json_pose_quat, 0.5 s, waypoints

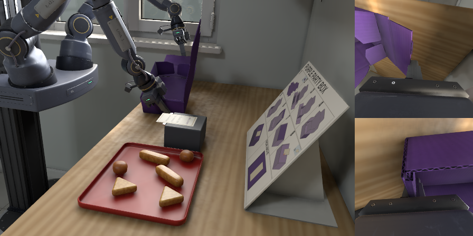R 551 -41 24, 48 35 -80, -4 93 38, 9. L 528 336 155, 32 -28 -90, -4 95 -31, 0. Base. Camera 817 -1092 437, -19 90 -38, 97 23 5
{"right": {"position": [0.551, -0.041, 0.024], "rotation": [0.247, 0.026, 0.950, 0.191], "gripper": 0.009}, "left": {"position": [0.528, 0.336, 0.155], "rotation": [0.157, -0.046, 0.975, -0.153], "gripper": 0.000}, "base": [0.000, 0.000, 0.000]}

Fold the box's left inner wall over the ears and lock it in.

{"right": {"position": [0.551, -0.038, 0.021], "rotation": [0.254, 0.003, 0.962, 0.099], "gripper": 0.007}, "left": {"position": [0.529, 0.303, 0.157], "rotation": [0.152, -0.050, 0.968, -0.192], "gripper": 0.011}}
